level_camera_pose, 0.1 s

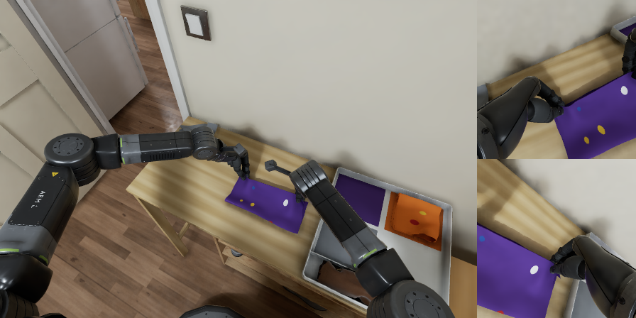R 151 737 376, -11 98 -19, 47 21 86, 0, tips 14 42 126, 24 53 126, 4 52 128, -11 43 56, -22 41 51. L -19 737 464, 22 91 -34, -47 -21 -86, 0, tips 15 -41 125, 24 -51 126, 7 -47 124, -10 -43 56, -22 -41 51. Base. Camera 1613, -4 81 58, 100 5 0
R538684344489598481547521586000t500500500i500500500m500500500r500500500l500500500 L495684366522591466453479414000t500500500i500500500m500500500r500500500l500500500 B500500500

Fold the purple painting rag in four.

R538685344t503521493i498491497m501487493 L495685366t501483494i497510496m499506497
